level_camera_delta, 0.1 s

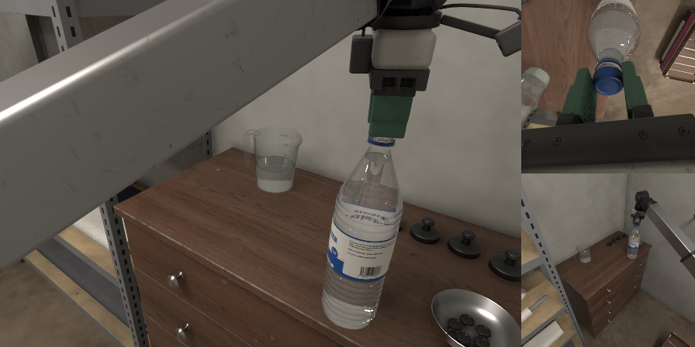R 151 128 379, 6 100 5, -24 7 -97, 30. Camera 453, 1 47 88, 100 -2 0

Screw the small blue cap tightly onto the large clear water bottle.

R502503500497500513470
